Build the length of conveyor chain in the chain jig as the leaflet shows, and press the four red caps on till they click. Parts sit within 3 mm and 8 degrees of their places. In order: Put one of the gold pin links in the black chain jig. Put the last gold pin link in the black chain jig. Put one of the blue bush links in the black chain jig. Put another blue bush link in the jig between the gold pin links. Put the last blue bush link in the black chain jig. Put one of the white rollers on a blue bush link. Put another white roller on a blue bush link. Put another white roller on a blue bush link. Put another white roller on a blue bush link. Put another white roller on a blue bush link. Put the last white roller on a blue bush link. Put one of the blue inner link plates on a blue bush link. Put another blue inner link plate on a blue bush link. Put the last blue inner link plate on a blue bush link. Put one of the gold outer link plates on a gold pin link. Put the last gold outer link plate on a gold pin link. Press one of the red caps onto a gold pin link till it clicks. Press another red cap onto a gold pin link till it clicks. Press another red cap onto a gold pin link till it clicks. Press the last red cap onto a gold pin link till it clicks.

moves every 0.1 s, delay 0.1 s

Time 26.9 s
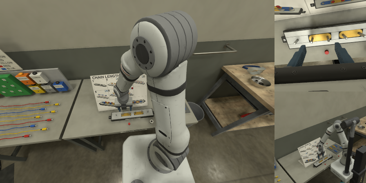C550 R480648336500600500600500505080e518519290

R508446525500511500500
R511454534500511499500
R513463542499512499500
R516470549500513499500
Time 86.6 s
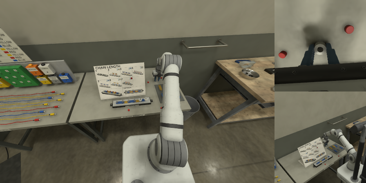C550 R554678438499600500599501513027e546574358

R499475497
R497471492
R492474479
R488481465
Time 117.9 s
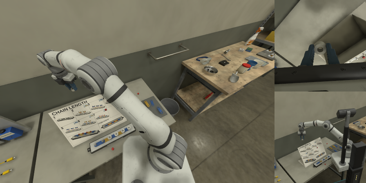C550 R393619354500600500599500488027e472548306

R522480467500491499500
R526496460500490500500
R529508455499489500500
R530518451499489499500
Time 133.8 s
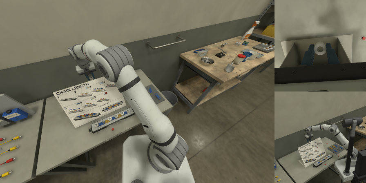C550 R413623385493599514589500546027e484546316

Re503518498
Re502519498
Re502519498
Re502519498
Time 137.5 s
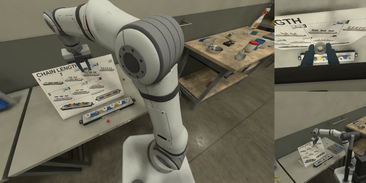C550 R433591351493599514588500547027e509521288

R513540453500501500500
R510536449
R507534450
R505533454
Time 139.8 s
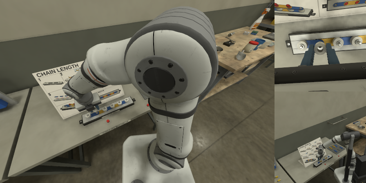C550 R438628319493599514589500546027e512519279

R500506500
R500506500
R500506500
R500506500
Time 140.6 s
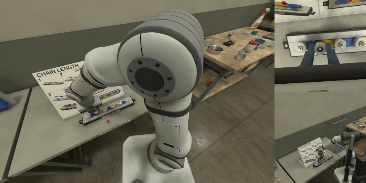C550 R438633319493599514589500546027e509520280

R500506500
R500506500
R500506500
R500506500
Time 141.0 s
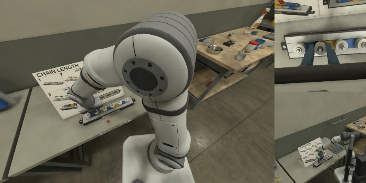C550 R438636319493599514589500546027e508520281

hold
hold
R500500500
hold
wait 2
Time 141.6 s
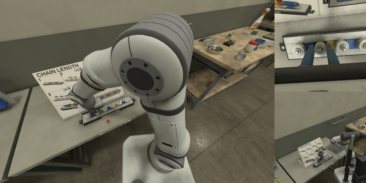C550 R438637319493599514589500546027e507520281

hold
hold
R500500500500500500510
R500500500500500500509
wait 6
R500492500
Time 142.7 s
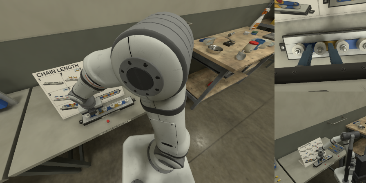C550 R438637319493599514589500546036e507520281

R500484500
R501477500
R504475502500500500540
R514478507499501500540
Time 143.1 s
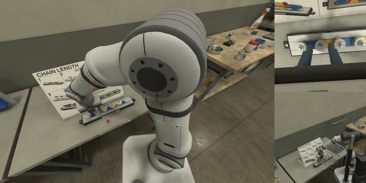C550 R439629319493599514589500546036e512519279

R526483514499501500540
R539490522499501499540
R549494528498502498540
R556496531497503498535
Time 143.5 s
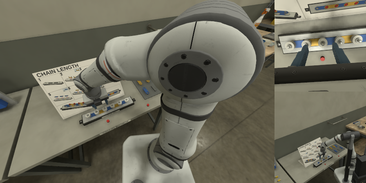C550 R456624329494599511590500543070e522517277

R558498531497503498500
R558500531497503498500
R557501532497503498500
R558501532497503498500
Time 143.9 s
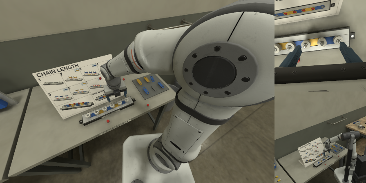C550 R479623342496600506592501540092e529516276

R558502532497503497500
R558504532497504497500
R557506532497503498500
R553510529498503498500
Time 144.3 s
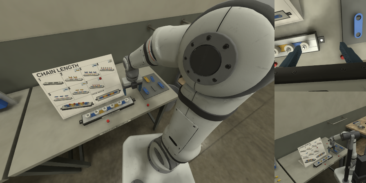C550 R502625354498600502593501536092e531516280

R547513525498502498500
R536517520
R526519515499501498500
R515517509
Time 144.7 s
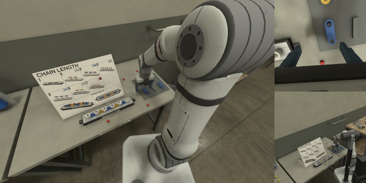C550 R514631361499600500594501534092e531518288

R507513504
R502507501
hold
R500500500
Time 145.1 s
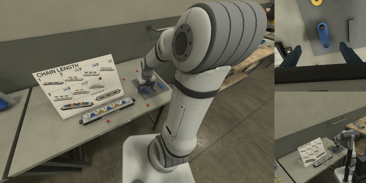C550 R516634362500600500594500534092e531518292

R500500500
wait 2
R500499501500505500500
R500498501500511500500
R501497502500521500500
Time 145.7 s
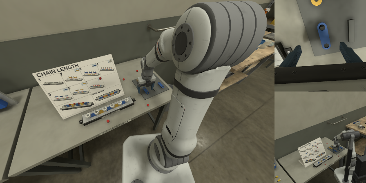C550 R516634363500600500596500527092e531518292

R502496503500530501500
R502497504500537501500
R501497505500540500500
R501498505500541500500
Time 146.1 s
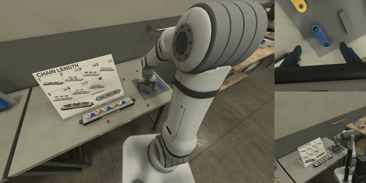C550 R517633364500600500599500486092e531518292

R502498505501541500500
R502499505501540500500
R501499505500538500500
R501499505500532500500
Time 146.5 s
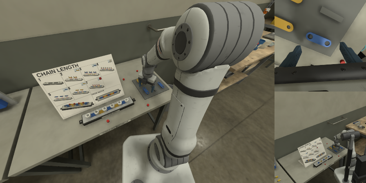C550 R517632366500600500576500434092e531519293

R502500504500526500500
R501501502500518500500
R500502501500511500500
R500501501
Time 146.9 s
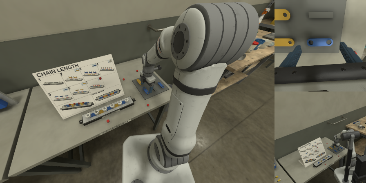C550 R518633367500600500549500413092e531519294

hold
R500499500500500500500
hold
hold
R500500500
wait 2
R500504500
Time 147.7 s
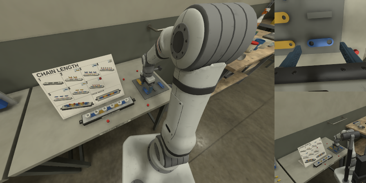C550 R518633368500600500548500412092e531519294

R500509500
R500515500
R500518500500500500491
R500516499
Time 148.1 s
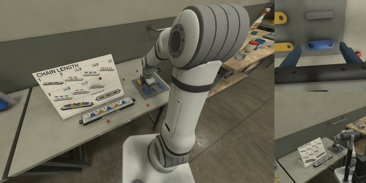C550 R518638368500600500548500412092e530520298

R500510499
R500504500
hold
hold
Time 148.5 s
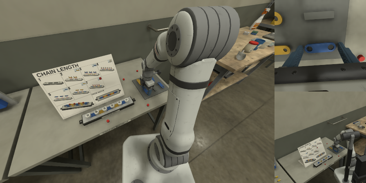C550 R518641368500600500548500412083e530521300

R500500500500500500483
hold
hold
hold
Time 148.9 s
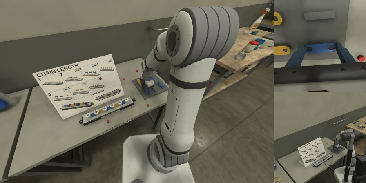C550 R518641368500600500548500412074e530521300

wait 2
R500492500
R498484499500498500500
R491477494500495500500
R482475489500492500500
R470476482500487500500
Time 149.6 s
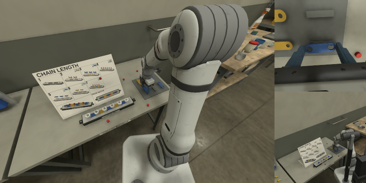C550 R514633365501600500553500415074e530519293

R460479476500482500500
R451483470500477500500
R446486468499473501500
R443490466499470501500
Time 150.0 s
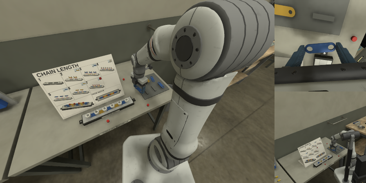C550 R496626354501600500576500435074e528517284

R442492466499468501500
R442494465499466501500
R442494466499466501500
R442495466500466501500
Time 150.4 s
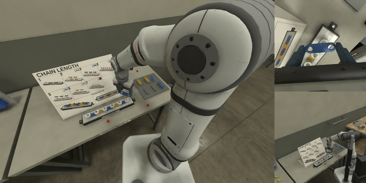C550 R473623340501600500597500476074e525517280

R442495465500467501500
R442497465499469500500
R443499466499471500500
R447504469499475501500
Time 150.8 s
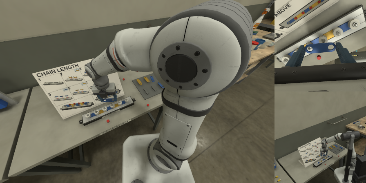C550 R450621326501600500598499520074e517518281

R454507472499480501500
R464512478499485501500
R473516484500489500500
R484516491500493501500
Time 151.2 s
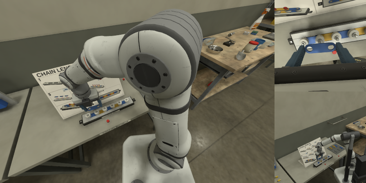C550 R436625318500600500591500541074e507521282

R493513496500496501500
R498507499
hold
hold
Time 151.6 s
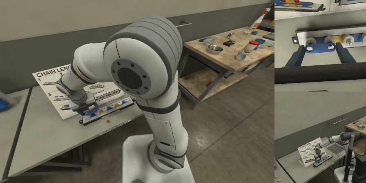C550 R432629316500600500589500545074e504522282

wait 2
R500501500
R501502500500501499500
R501503500
R500504500
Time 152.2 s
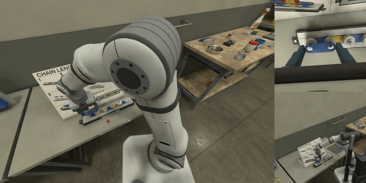C550 R433630316500600500589500545074e503522283

R500505500
R500506500
R500506500
R500506500
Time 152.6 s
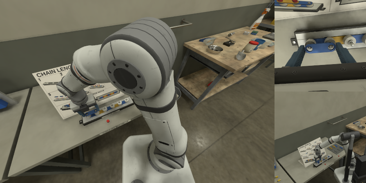C550 R433632316501600500589499545074e502522283

R500505500
R500505500
hold
hold
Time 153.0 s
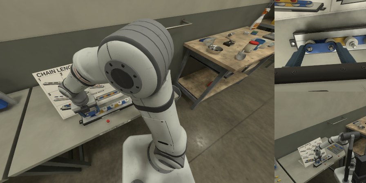C550 R432634316500600500589500545074e501523284

R500501500500500500510
R500501500500500500509
hold
hold
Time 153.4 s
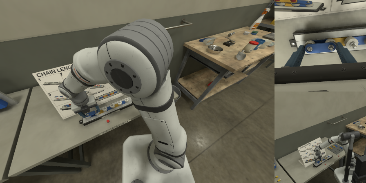C550 R432634316500600500589500545083e501523284

hold
hold
R500492500
R501484501
R505478504500499500500
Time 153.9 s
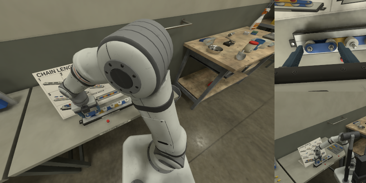C550 R433631316500600500589500545083e503522283

R511479510500497500509
R525484522500493500500
R539489533500490500500
R548494540500487500500
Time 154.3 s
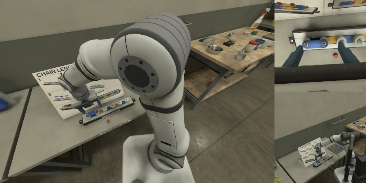C550 R442624324500600500585500552092e511520283

R550497543500484500500
R551500544500481499500
R553501545500480499500
R553502545501478499500
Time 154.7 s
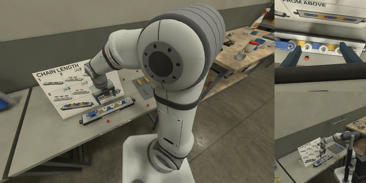C550 R462624342500600499570501572092e518518285

R552502544501477499500
R552502544501477499500
R552502545500477499500
R553503545500477499500
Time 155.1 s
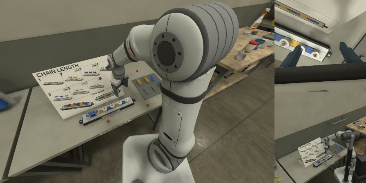C550 R481625357500600499547501588092e523519291

R553503545501477499500
R552503545501477499500
R552502545501477499500
R552503545500479499500
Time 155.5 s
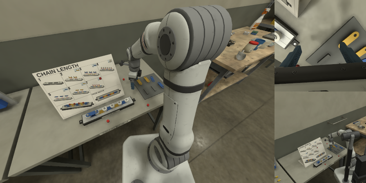C550 R501625376500600499516501599092e526521301

R552504544500481499500
R551506543501483499500
R548508541501485500500
R540509535501488500500
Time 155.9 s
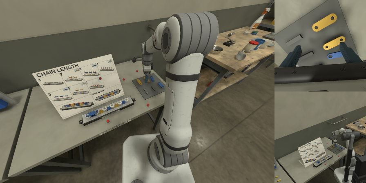C550 R524628395500600499488501599092e532526314

R531511528500491499500
R519511517500495499500
R511510509501497499500
hold
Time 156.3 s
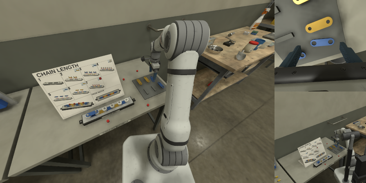C550 R534632403500600499479501598092e535531321

R501502501
R500500500500500500500
R500500500
hold
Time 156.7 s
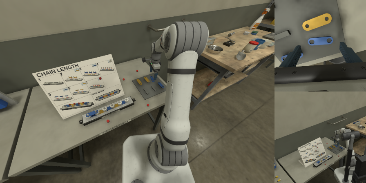C550 R534632403500600500478501598092e535531322

hold
R500503500
R500507500
R500514500
R500518500500500500491
